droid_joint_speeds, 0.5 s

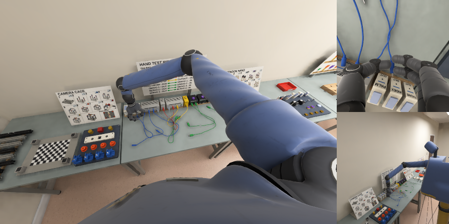R joints 82 5 -109 82 -72 -6 59, 733 127 72, 0 -3 -100, -32 95 -3, 2, tips 0 -15 159, 15 6 161, -15 12 160. Torso joints 867. Base. Head -12 52. Camera 133 -18 876, 60 -13 -79, -21 -98 0

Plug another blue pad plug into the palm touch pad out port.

[-0.05, -0.04, 0.01, -0.13, -0.04, -0.01, 0.45, 1.00, 0.000, 0.000, 0.000, 0.000, 0.000, 0.000, 0.000, 0.000, 0.000, 0.005, 0.000, 0.000, 0.000, 0.00, 0.00]
